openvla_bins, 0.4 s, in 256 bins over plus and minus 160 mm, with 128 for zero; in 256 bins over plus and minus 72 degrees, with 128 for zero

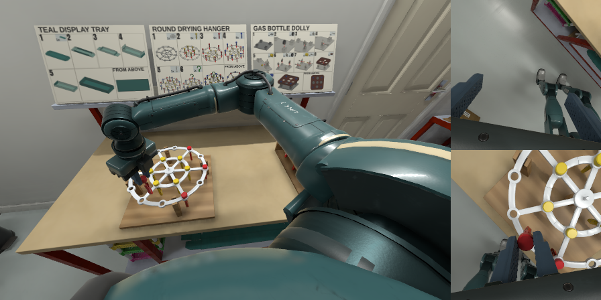R -255 85 460, -19 68 71, 40 -61 69, 20. L -545 205 147, 0 75 66, 79 -40 46, 110. Base. Head -37 42. Camera 1412, 0 -75 -67

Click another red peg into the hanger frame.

102 144 130 128 128 128 1 128 128 128 128 128 128 255 128 128 128 128 128
